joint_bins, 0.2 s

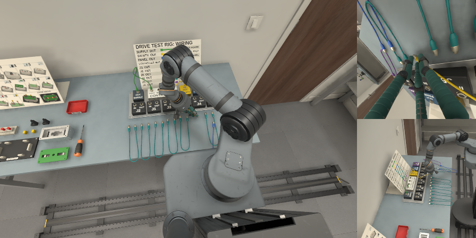R joints 26 -62 74 94 -49 48 47, 480 -11 39, -7 -53 -84, -21 83 -51, 17. Torso joints 889. Base. Head -8 62. Camera 5 160 904, 46 -7 -88, -14 -99 0

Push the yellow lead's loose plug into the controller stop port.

131 127 104 142 147 116 115 0 128 128 128 128 128 128
